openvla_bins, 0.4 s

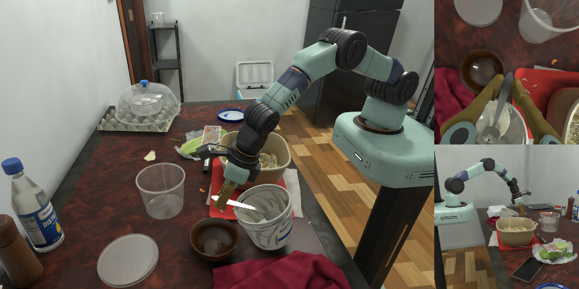R 11 128 625, -33 80 50, 19 -46 87, 14. Camera 1281, -1 -86 -51

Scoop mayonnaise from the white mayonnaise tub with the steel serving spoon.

132 125 125 127 130 124 0
